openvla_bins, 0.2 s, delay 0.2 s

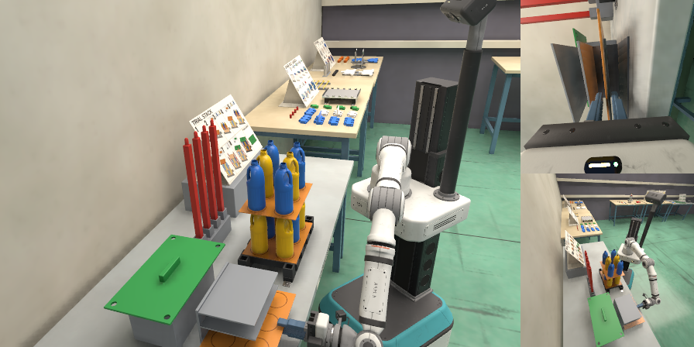R 59 408 1039, -95 -10 31, 5 90 44, 16. Base. Camera 868, -5 -90 -43

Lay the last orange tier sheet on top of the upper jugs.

128 128 128 128 128 128 0 128 128 128
